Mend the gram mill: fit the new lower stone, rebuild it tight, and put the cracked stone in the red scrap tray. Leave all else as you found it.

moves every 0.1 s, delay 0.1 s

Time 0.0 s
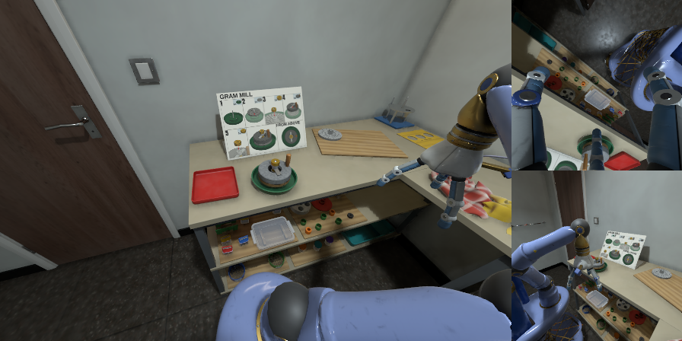C540 R604579320500600501410500456142t500418647i571541647m429541647e571553255

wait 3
Re501497497
Re501494496
R500501500e501492495
Re502492495
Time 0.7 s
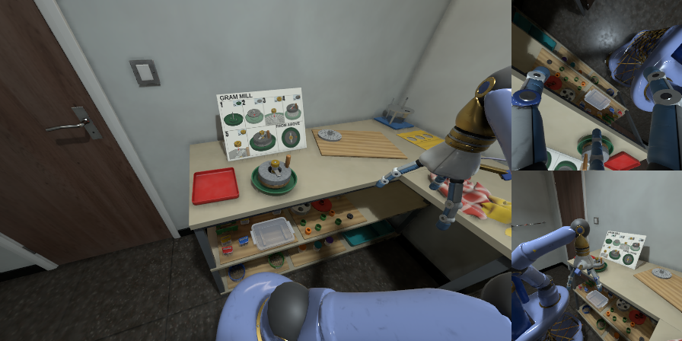C540 R604581320500600500410500456142t500418647i571541647m429541647e571553254

Re502491494
Re502489494
Re503488493
Re503487493
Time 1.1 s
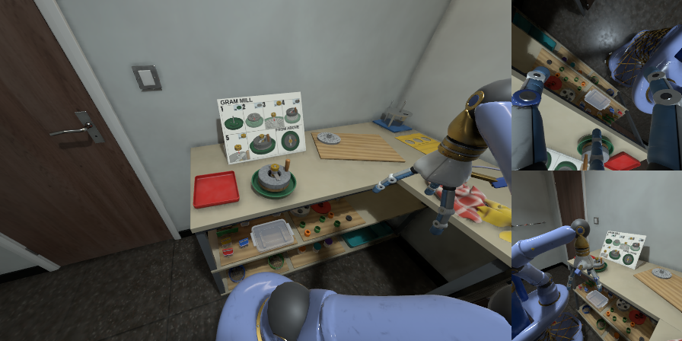C540 R604586320500600500410500456142t500418647i571541647m429541647e572554252

Re503486493
Re503485493
Re504485493
Re504485494
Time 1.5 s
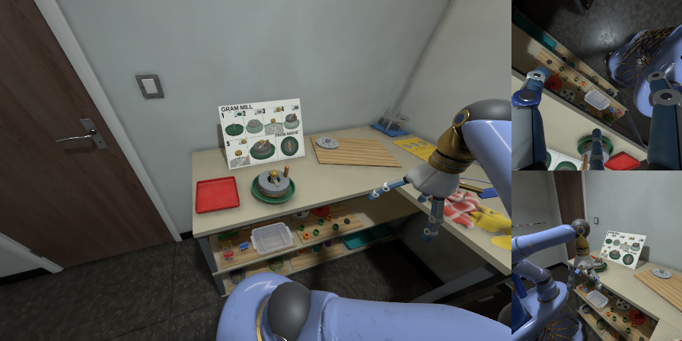C540 R604594320500600500410500456142t500418647i571541647m429541647e573555249

Re503485494
Re503485494
Re504485495
Re504485495
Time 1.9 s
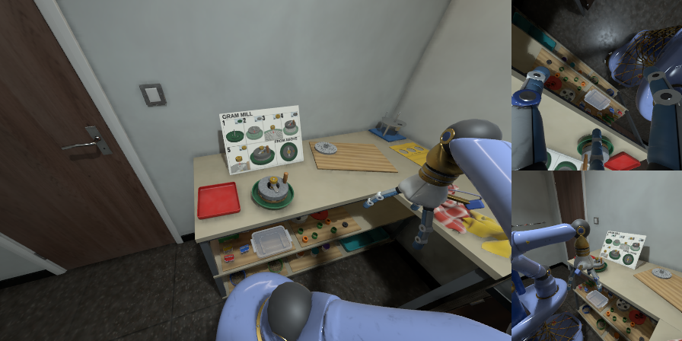C540 R604603320500600500410500456142t500418647i571541647m429541647e575557247

Re504485495
Re504485496
Re504485496
Re504485497
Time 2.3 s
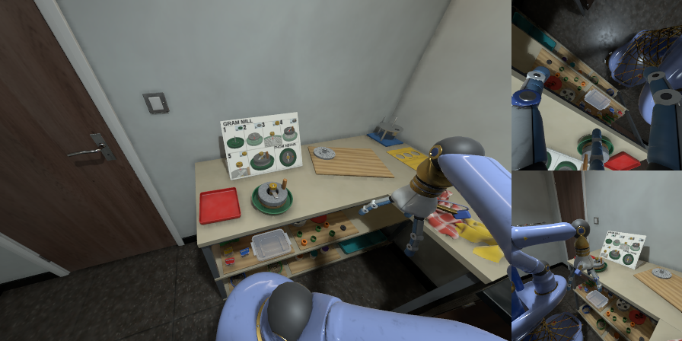C540 R604613320500600500410500456142t500418647i571541647m429541647e576561245

Re504485497
Re504485497
R500499500e504485498
Re503488498
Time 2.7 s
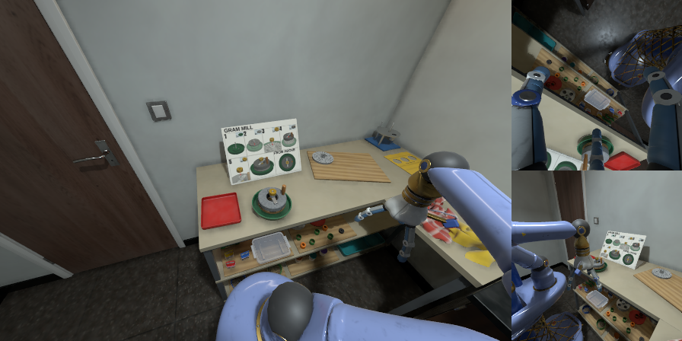C540 R604622320500600500410500456142t500418647i571541647m429541647e578563244

Re503491498
R500499500e502493499
Re501494499
hold
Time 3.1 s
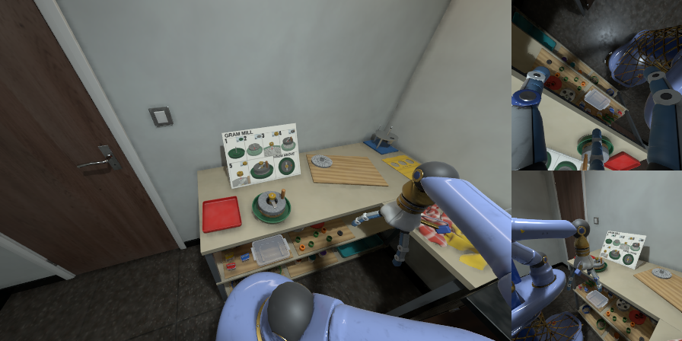C540 R604628320500600500410500456142t500418647i571541647m429541647e580565243

hold
hold
hold
R496499502500504500500t500503500i498499500m502499500
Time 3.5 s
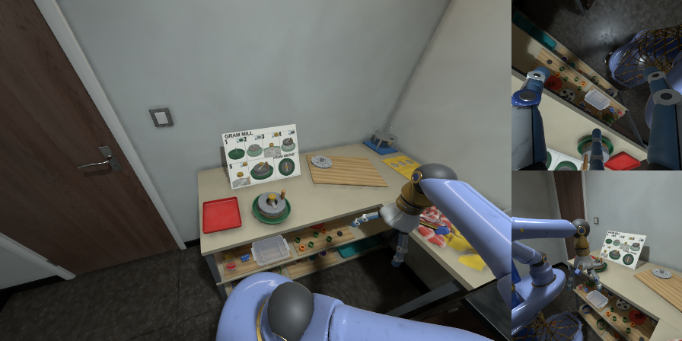C540 R604629320500600501410500456142t500418647i571541647m429541647e580565243

R493499505500508500500t500508500i493496500m507496500
R490499507500511500500t500512500i490494500m510494500
R488500508500514500500t500510500i491495500m509495500
R485500510500517500500t500508500i491495500m509495500
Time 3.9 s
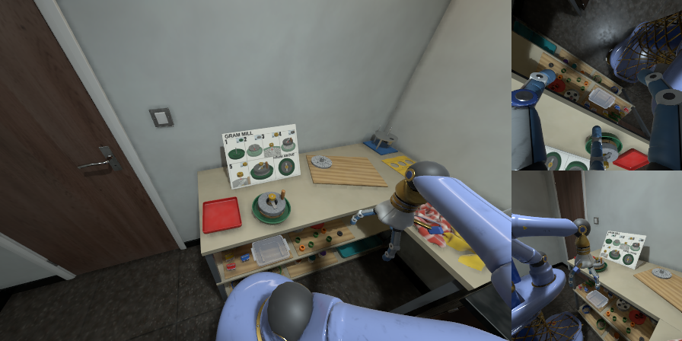C540 R601628322500600500405500468127t500428647i562536647m438536647e578563245

R484500512500519500500t500506500i491495500m509495500
R484500512500519500500t500505500i491495500m509495500
R484499512500519500500t500506500i491495500m509495500
R483499511501519501500t500507500i491495500m509495500
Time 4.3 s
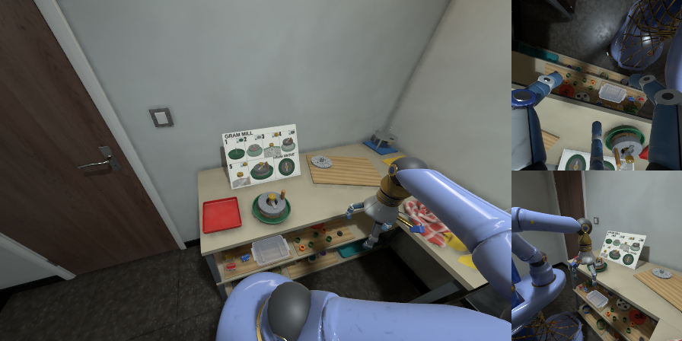C540 R594629326500600500400500492108t500436647i553531647m447531647e574557250

R483500511501519501500t500507500i491494500m509494500
R484500511500519500500t500508500i490494500m510494500
R484500512500519500500t500508500i490494500m510494500
R483500512500519500500t500508500i496498500m504498500
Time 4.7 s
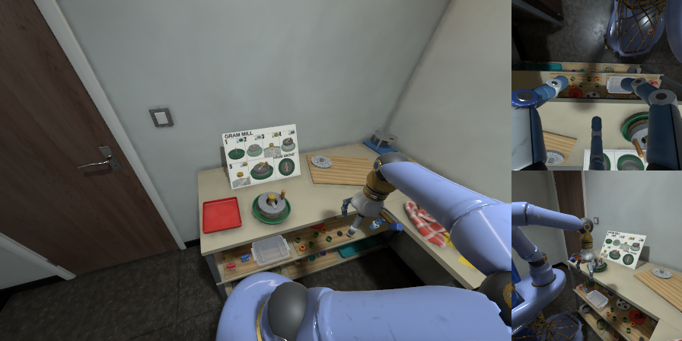C540 R587629331500600500402500522086t500445647i542524647m458524647e569551255

R483500512500519500500t500508500i495497500m505497500
R483500512501519500500t500510500
R483499512501519501500t500505499i492495498m508495498
R484499511500519501500t500519495i474485490m526485490
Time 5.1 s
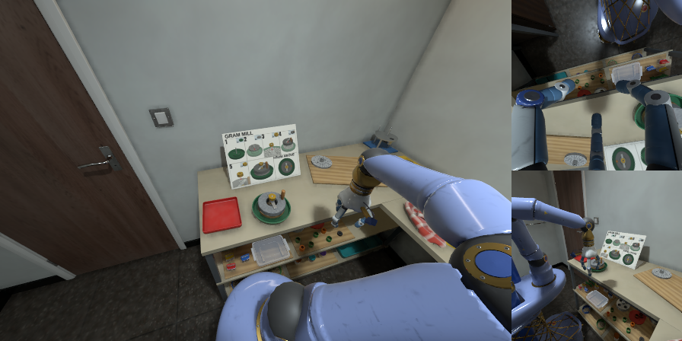C540 R578629336501600500413501549068t500455647i535520647m465520647e563546261

R484500512500519500500t500503500i500501500m500501500
R483500512500518500500i507504502m493504502
R483499512500519500500
R483499512501519500500
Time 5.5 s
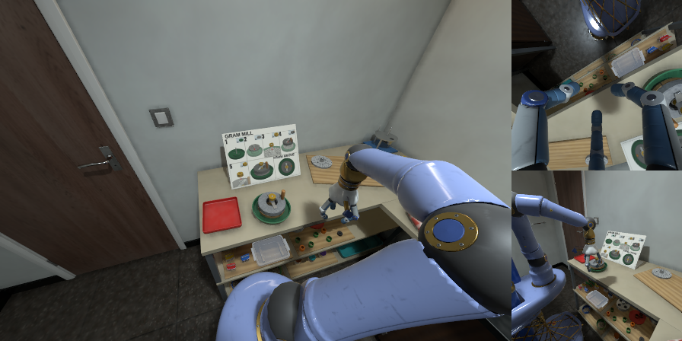C540 R571629341501600500430501572051t500463646i528516645m472516645e556542267

R484500512501519500500
R484500512500519501500i501501500m499501500
R484499512500519501500
R483499511500519500500
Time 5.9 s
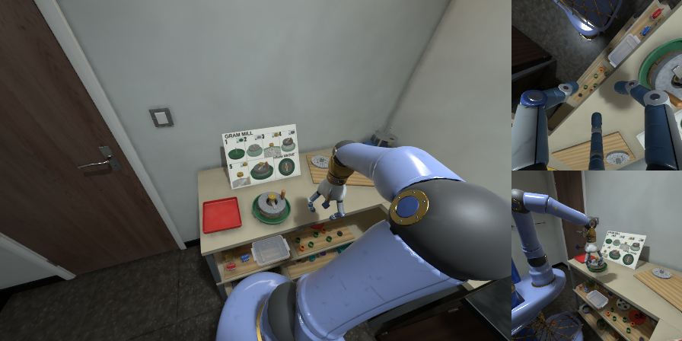C540 R562629347500600500458500591061t500461647i533519647m467519647e550540273

R483500511500519500500
R484500512501519500500
R484500512501519500500
R483500511500519500500
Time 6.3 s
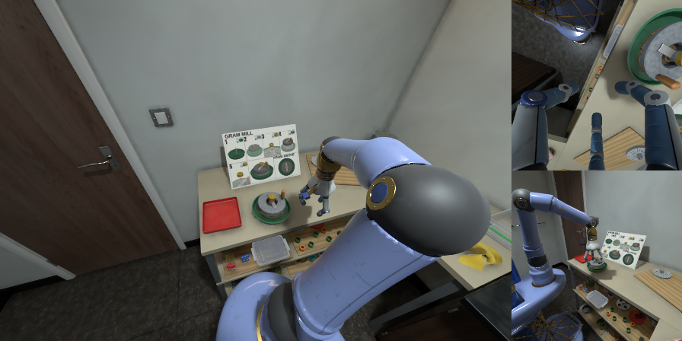C540 R554629353501600500486500599062t500461647i534520647m466520647e545538278

R483501512500519500500
R484501512500519500500
R483500512501519501500
R483499512501519501500
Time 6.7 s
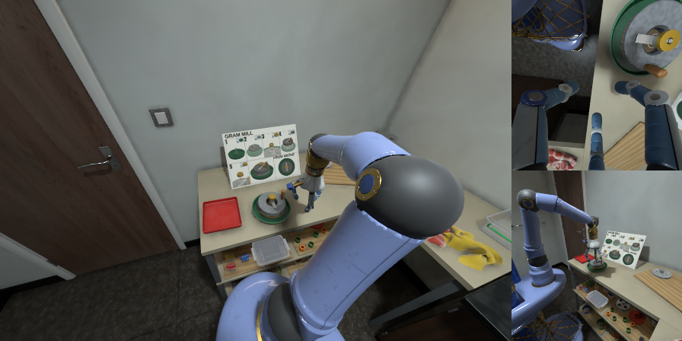C540 R546629358501600499515501599062t500461647i534520647m466520647e544539283

R483499511500519500500
R484500512500519500500
R484500512500519500500
R484500512501519500500
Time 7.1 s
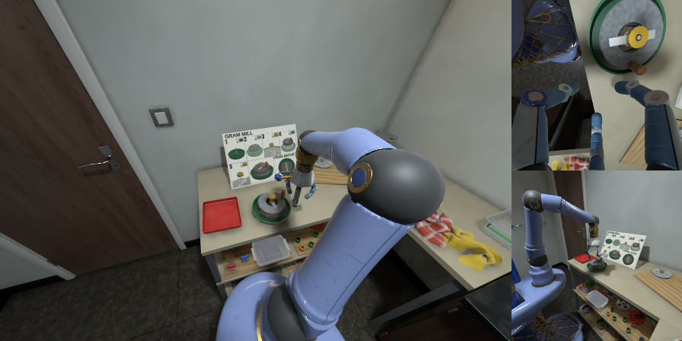C540 R539629364501600499543500590062t500461647i534520647m466520647e543539288

R483500512501519500500
R483500511500519500500e497499512
R483500511500519500500e496500513
R483500512500519500500e497502512
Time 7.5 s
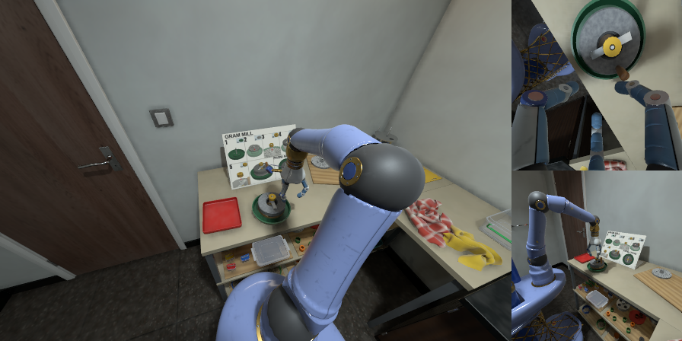C540 R531630370501600499567500574062t500461647i534520647m466520647e543541293

R483500512501519500500
R484500512501519500500
R484500512501519500500
R485500511500517501500
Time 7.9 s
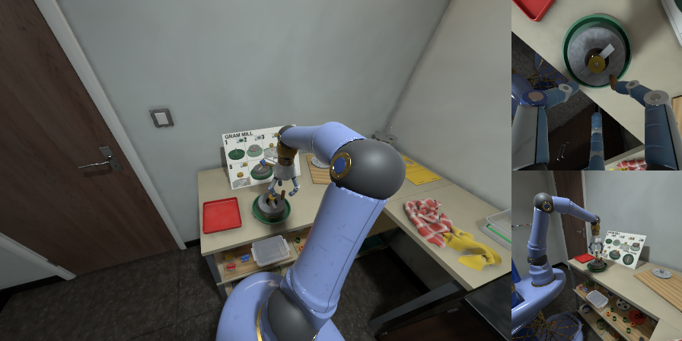C540 R525630375501600499584500555062t500461647i534520647m466520647e541542299

R486499509500515501500e503505511
R489500507500512500500e503504508
R492500506501509500500e500502506
R496500503501505500500
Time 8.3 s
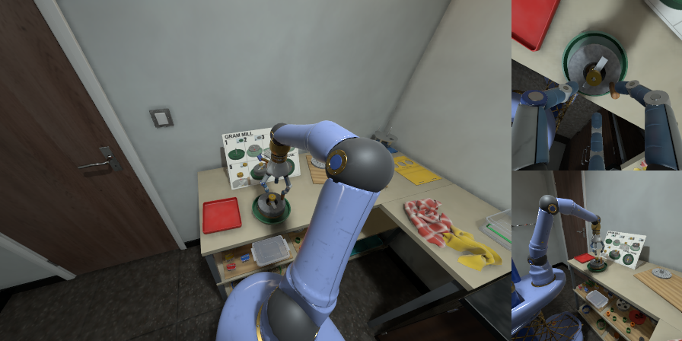C540 R519630380500600499595500532062t500461647i534520647m466520647e542544303

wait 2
R500500500500500500500
hold
Rt500503500i498499500m502499500
R499502500500503500500t500505500i496497500m504497500
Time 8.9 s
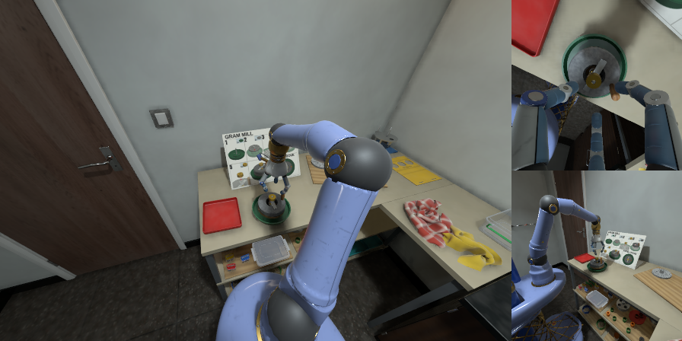C540 R519630380500600500596500529062t500461647i534520647m466520647e541544304

R499505499500507500500t500505500
R498509499500511500500t500505500i496498500m504497500e502502503
R497511499500513500500t500505499i494497499m506497499e505504504
R498513499500515500500t500517494i479488492m521488492e503503504
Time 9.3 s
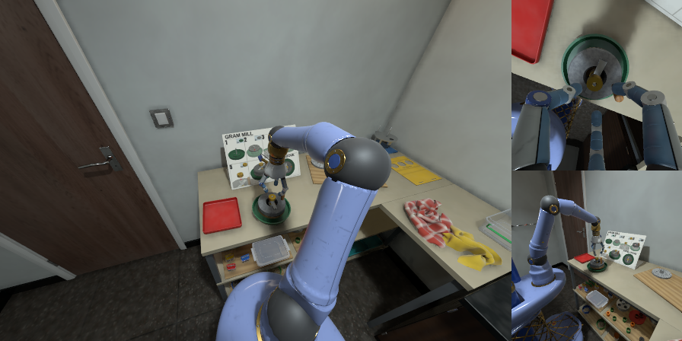C540 R518632380500600499598500520052t500467647i530517646m470517646e542544305

R498514499500517500500t500504499i496498499m504498499e500502504
R498515499500517500500t500496502i504503502m495503502e502503505
R499515500500517500500t500491503i510506504m490506504e505504506
R500513500500516500500e504504505
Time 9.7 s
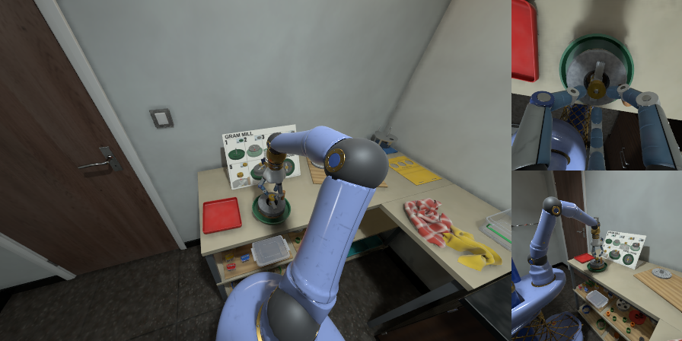C540 R518639380500600499600500492040t500472646i523514646m476514646e543546307

R500512500500514500500e505504505
R500510500501511500500e505504504
R500507500501509500500e504503502
R500504499
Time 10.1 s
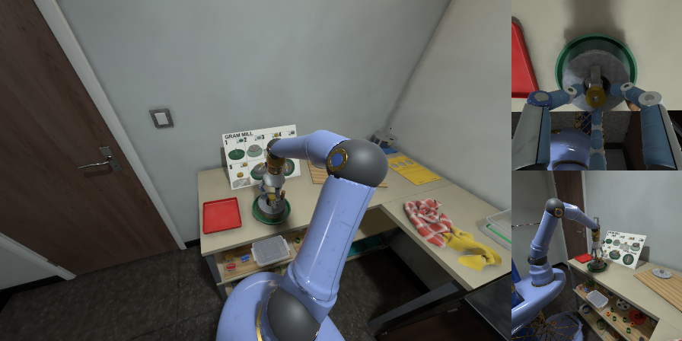C540 R518644381500600500596500473046t500469646i527516647m473515647e545548309

R500501500500501500500
R500500500
hold
Rt500502500i498498500m502499500
Rt500508500i493496500m507496500
Rt500504500i498498500m503499500
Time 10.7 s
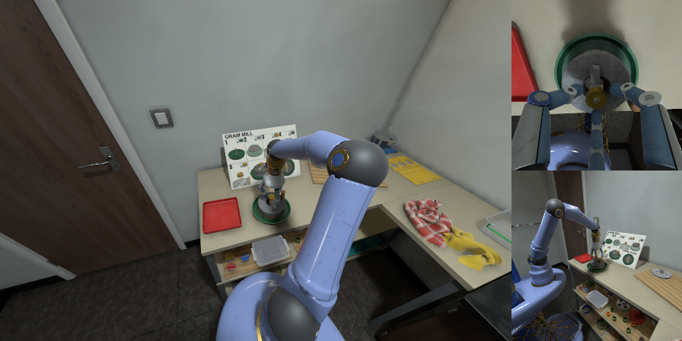C540 R518645380500600500595500470046t500469646i527516647m473515647e545548310

Rt500511496i485491494m515491494
Rt500502500i498499500m502499500
Rt500503501i498499501m502498501
Rt500511496i487493494m513493494
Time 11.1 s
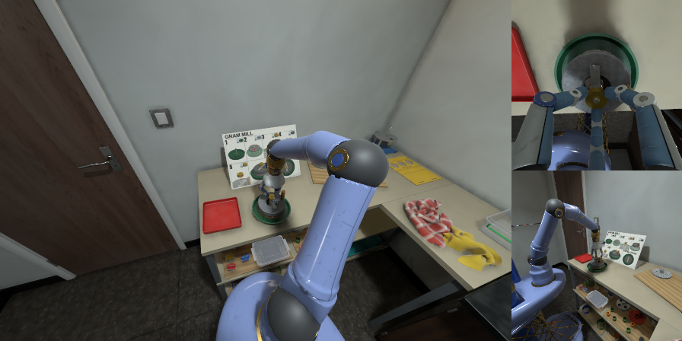C540 R518645380500600500595500470028t500477645i519511645m482511645e545548310

Rt500527485i468481476m532481476
Rt500538472i457475456m542475456
Rt500536473i459476458m541476458
Rm540476460
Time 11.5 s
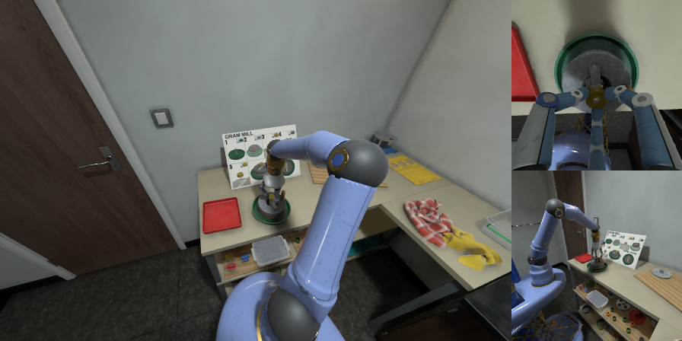C540 R518645380500600500596500470024t500479645i517510645m484510644e546548310

hold
Rt500535475i459475458
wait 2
R501498501500496500500
R501498501500491500500
R501498500500486500500
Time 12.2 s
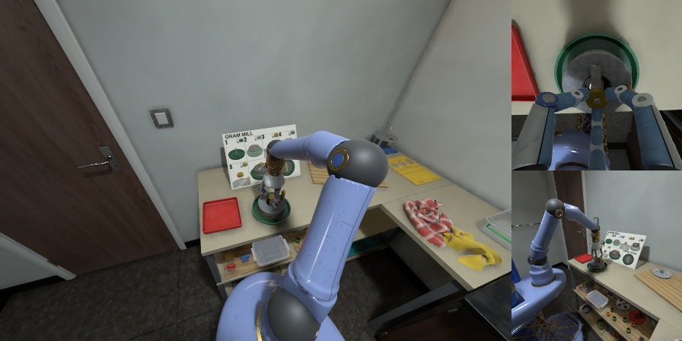C540 R518645380500600499596500473023t500480644i517511644m484510644e546548310

R501498500500481500500
R501498500500478500500t500533477i463473463m540480463
R500498500500477500500t500528482i469474471m537484471
R501498500500475500500t500530481i469471469m540485469
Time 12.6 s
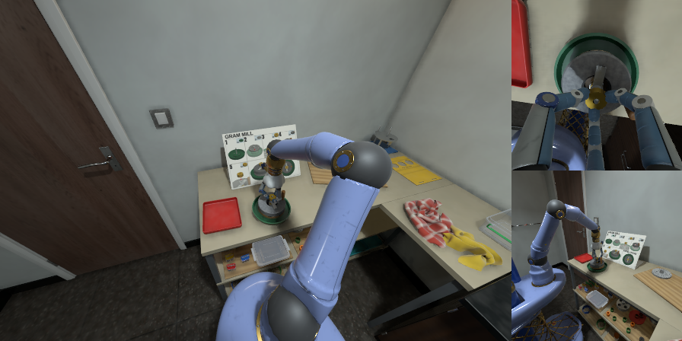C540 R518645380500600499600500495023t500480644i513514644m481506644e549550310

R501498499500474500500t500533477i468468463m544486462
R501498499500475500500t500535475i468466461m546487460
R501498499500475500500i469465460
R501498499500474500500i469464460m546488460
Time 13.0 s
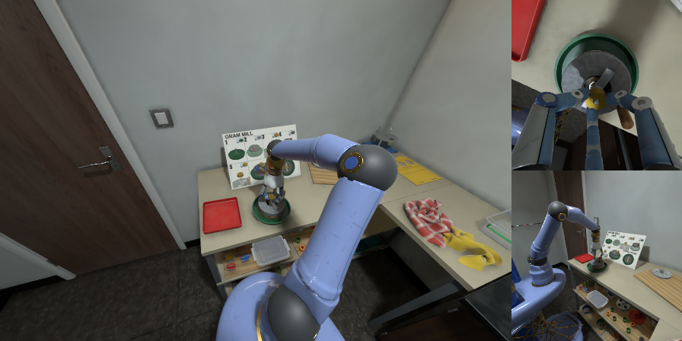C540 R517645380500600500594500535024t500480644i511516643m480503644e552552311

R501498499500475500500m546488460
R500498499500477500500
R499498500500479500500
R499499501500484500500i462467458m541483462
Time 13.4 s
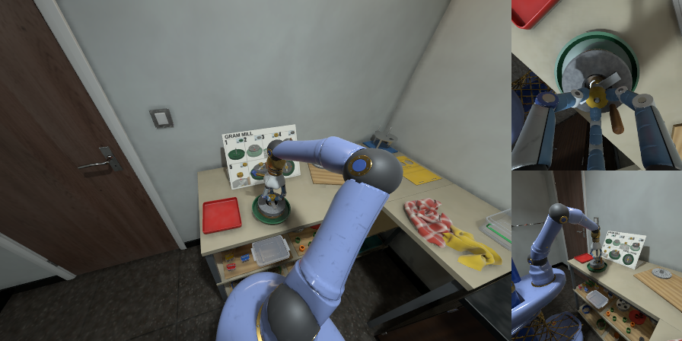C540 R517645379500600500574500567023t500480644i517512645m485508644e556554312

R498499502500488500500
R497498502500493500500i458471458m537481464
hold
Ri456473457m534479466
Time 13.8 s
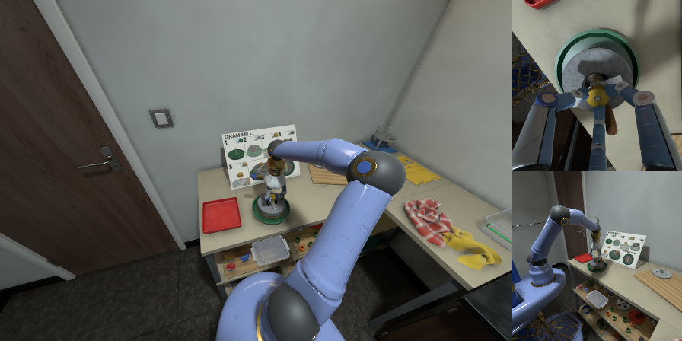C540 R517645378500600500561500579023t500480644i522508645m490511643e558556312

hold
R496499502500500500500t500533477i457474460m532480469
R496499502500497500500t500529482i462476468m527483476
R496499502500493500500t500524487i467479476m522486484
R496499501500489500500t500519490i473481482m516490489
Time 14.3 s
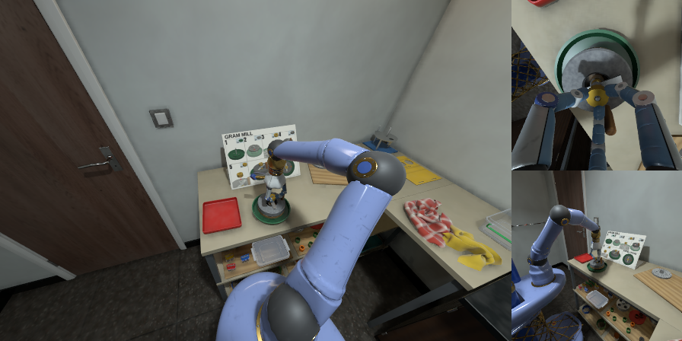C540 R517645378500600500559500581023t500479644i522508645m490510643e558556312

R496499501500486500500t500517492i477482484m514492491
R497499501500484500500t500515493i479482486m513493492
R497500500500482500500t500514494i481483488m513495493
R497500500500481500500t501513494i482484488m512496494
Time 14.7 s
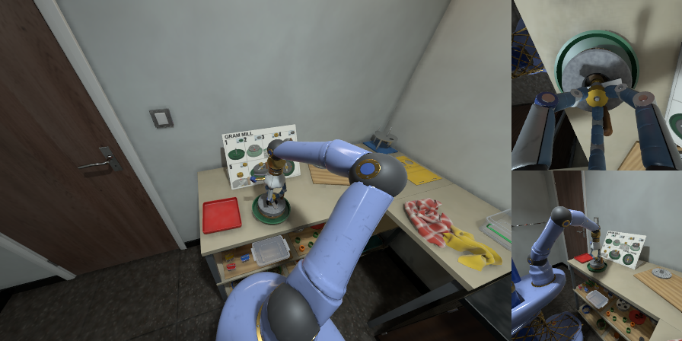C540 R517645378501600500538500592024t500479645i520510645m486509644e560558313

R497500499499481500500i483484489m511496494
R497500499499481500500t501512494i484484489m510496494
R497500499500481500500t501512494m510496495
R497500499500481501500t501512495i484484490m509497496
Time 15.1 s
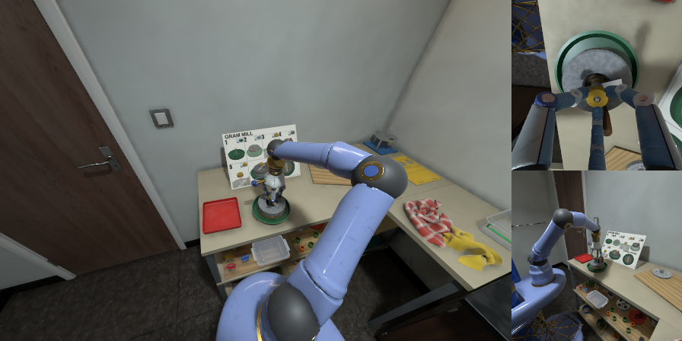C540 R517645377501600500510500599025t500479645i520510645m486510644e563560314

R498500499499481500500t501512495i485485490
R498500498499481500500t501512495m509497496
R498500498500481500500t501512495
R498500498500480500500t501512495m509497496
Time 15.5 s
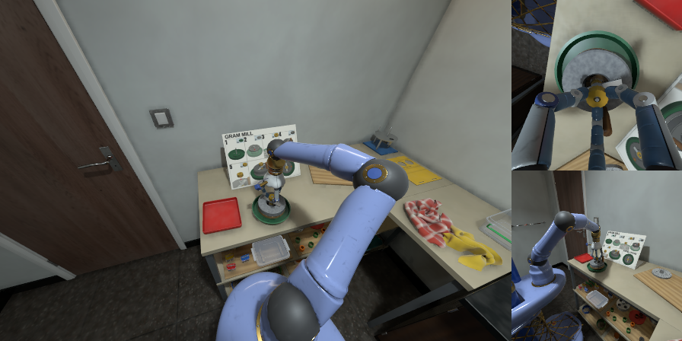C540 R517645377501600501482500598025t500479645i520511645m485510644e565563315

R498500498499480500500
R498500498499483500500
R498500498499485500500
R499500498499487500500t501511495m508497496
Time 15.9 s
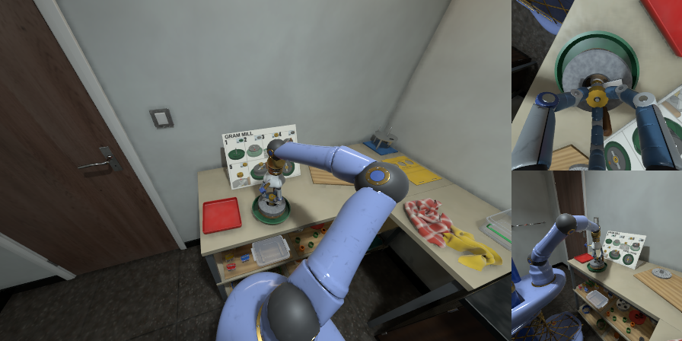C540 R518645377501600501456500590025t500479645i520511645m485510645e568565315

R499500498500490500500
R499500498500495500500
hold
hold
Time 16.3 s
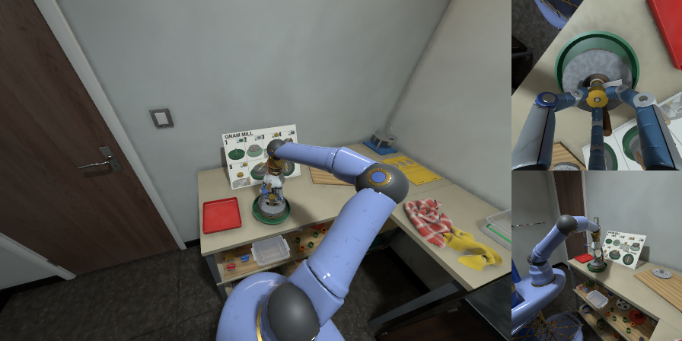C540 R518645377501600501445500584025t500479645i520511645m485510645e569567316

R499499498499493500500
R499499498499485500500t501511495m507497497
R499499498500472500500
R499499497500460500500
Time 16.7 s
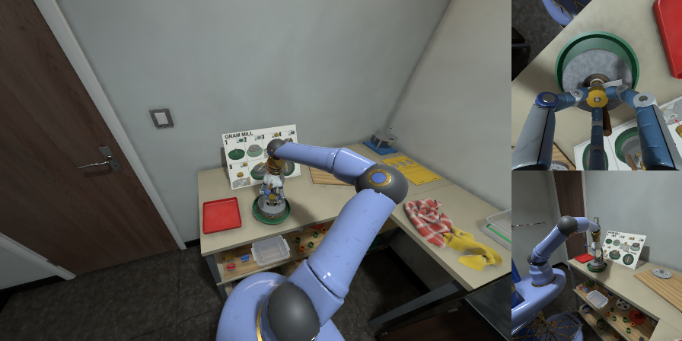C540 R518645376500600501437500577025t500479645i519511645m485510645e570568316

R499499498499455500500t501511495i484483489
R499499498499455500500t501511495i483482488e510518507
R500499498500454500500
R501499498500454499500t501512495i486483490m508498497
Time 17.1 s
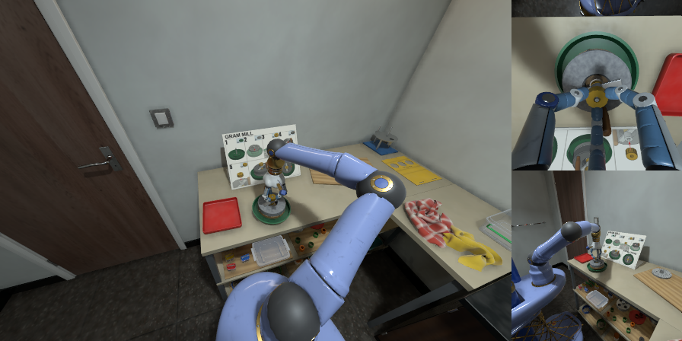C540 R519645376499600501401499517025t500479645i519511645m484510645e574574319

R501499498500454499500e507517506
R501499498499454500500
R501499498499454500500
R501499498500455499500t501511494i485483488
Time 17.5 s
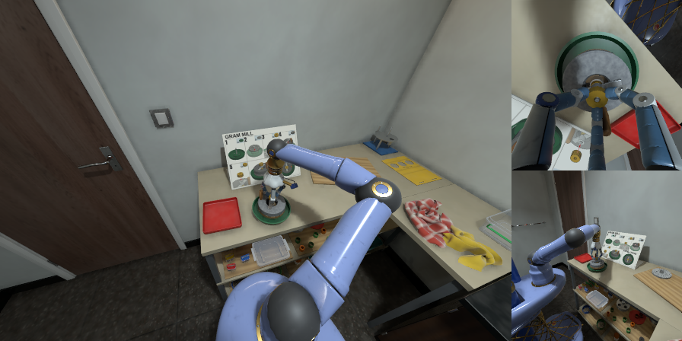C540 R520645377499600501410499457025t500479645i519511645m484510645e577582321

R502500498500454499500
R502500499500454499500e501503501
R502499499500454500500t501511495i486483490
R502499499500454500500e499497499
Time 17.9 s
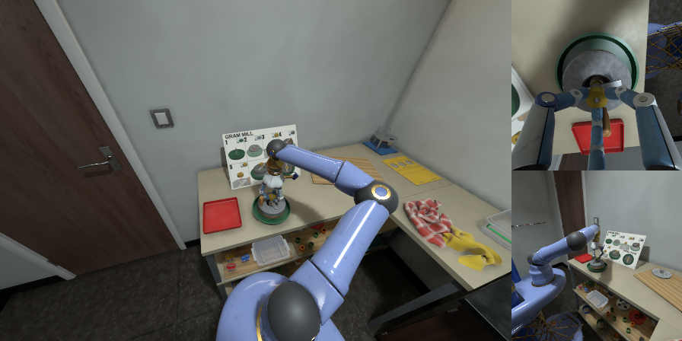C540 R521645378499600500457500410025t500479645i518511645m483510645e578586323

R502499500500454499500
R502499500500456499500t501512495i485482489
R502499501500466500500
R501500501500479500500
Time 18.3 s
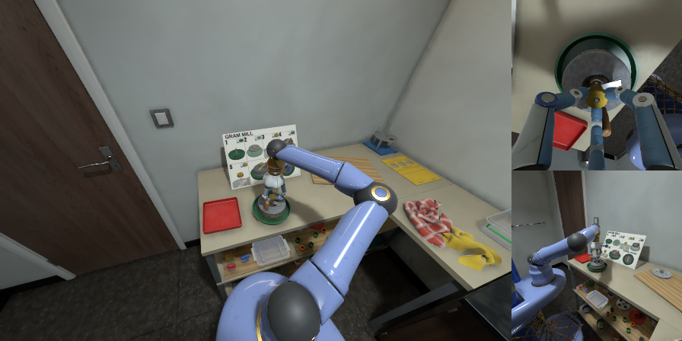C540 R520645380499600500524500403025t500478645i518511645m483510645e579587323

R501499501500490499500t501512495i487483490m509498496
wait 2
Rt501509496i489487492m507499497
Rt500503499i496495498m502500499
Rt500499500i501500500m499500500
Rt500499500i501500500m499501500
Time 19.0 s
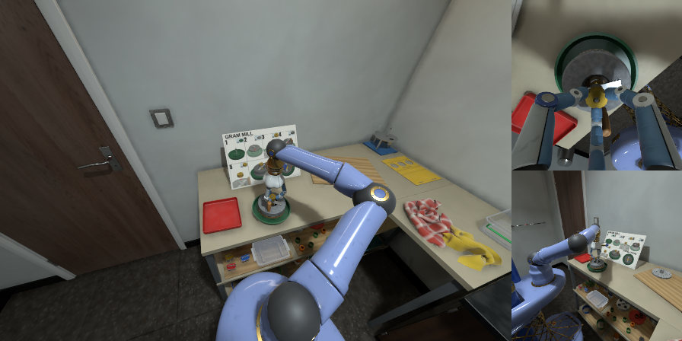C540 R520645380500600499542499409026t500478645i518511645m482510645e579588324

R501500500t500498500i502500500m499501500
Rt500498500i502501500m499501500
Rt500497500i503501500m498502500
hold
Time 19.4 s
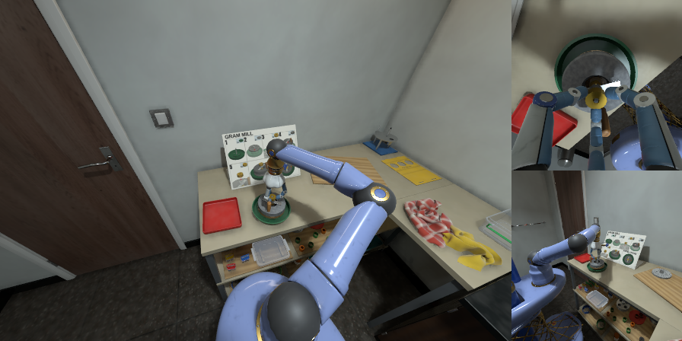C540 R520645380500600499542500409031t500476646i520512645m480510646e579588324

Rt500499500i502501500m499503500
hold
R500499500501501500500m499503500
R499495500501506500500
R499490499500512500500
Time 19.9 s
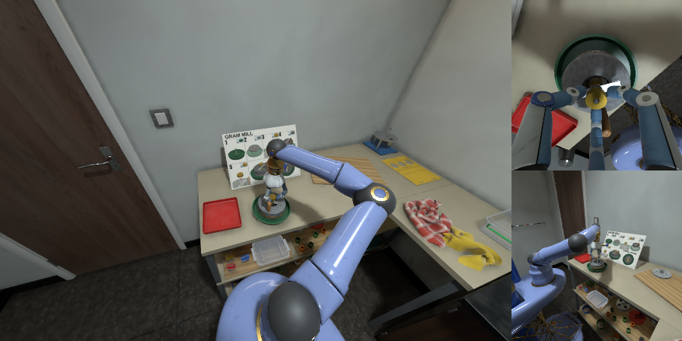C540 R520645380500600499542499409035t500474646i522513645m479511645e579588324

R500489500500517500500m498501500
R500490500500521500500t500499501i502501501m497501501
R500493500500532501500t500498501
R500497500500543501500t500498501i502501501m498501501
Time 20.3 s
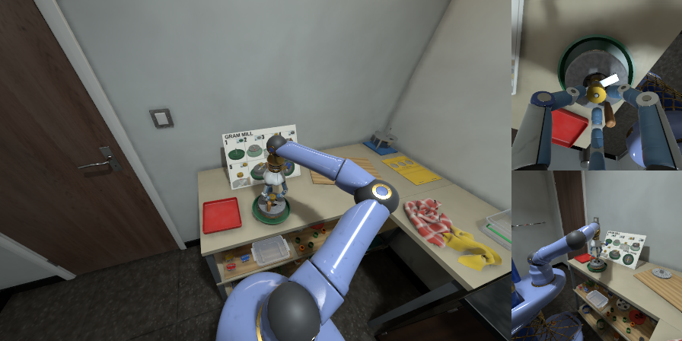C540 R520640380500600500518500402037t500473646i523514646m477514645e577584322

R500500500500549500500t500498500i502501500e494485495
R500500500500551500500
R500500500500551500500i501500500
R500499500500550500500
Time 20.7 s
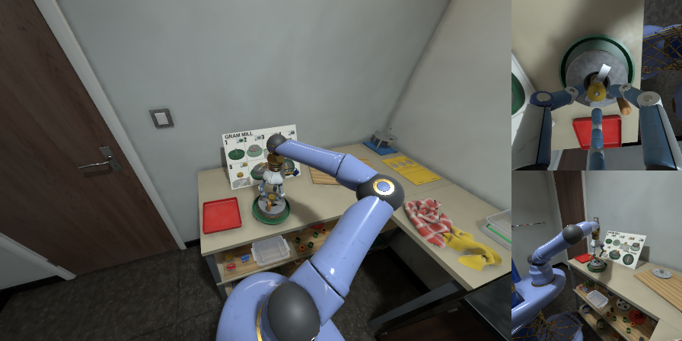C540 R521640378499600500450500414042t500471646i525515646m475514646e575577319

R500499500500551500500m499500500
R500499500500551500500e490484494
R500500500500551500500
R500500500500550501500
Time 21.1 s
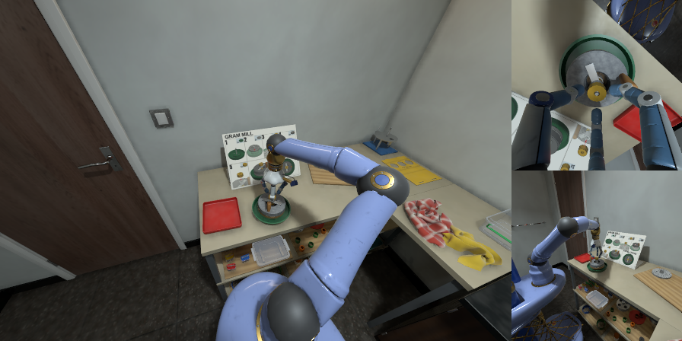C540 R520640377500600501404500473043t500471646i525515646m475514646e570568316

R500499500500550501500
R501499500500551500500
R500499500500551500500
R499499500500550500500
